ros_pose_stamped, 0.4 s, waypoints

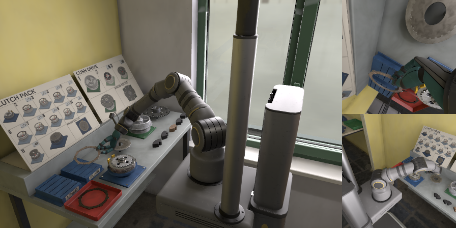R 575 -20 87, 36 93 -6, -2 -6 -100, 0, tips 12 32 105, 20 42 105, 5 44 105. Base. Camera -182 780 744, 40 -81 -42, -90 -43 -2
pose: {position: {x: 0.5755, y: -0.0203, z: 0.0866}, orientation: {x: -0.715, y: 0.133, z: -0.127, w: 0.674}}
gripper: {position: 0.0000}
thumb: {thumb_x: 0.0118, thumb_y: 0.0317, thumb_z: 0.1049}
index: {index_x: 0.0195, index_y: 0.0420, index_z: 0.1054}
middle: {middle_x: 0.0050, middle_y: 0.0440, middle_z: 0.1054}
base: {forward: 0.0000, left: 0.0000, turn_left: 0.000}

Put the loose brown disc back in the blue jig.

pose: {position: {x: 0.4758, y: -0.0485, z: 0.1126}, orientation: {x: -0.730, y: 0.155, z: -0.103, w: 0.657}}
gripper: {position: 0.0001}
thumb: {thumb_x: 0.0138, thumb_y: 0.0426, thumb_z: 0.1012}
index: {index_x: 0.0192, index_y: 0.0409, index_z: 0.1045}
middle: {middle_x: 0.0052, middle_y: 0.0398, middle_z: 0.1034}
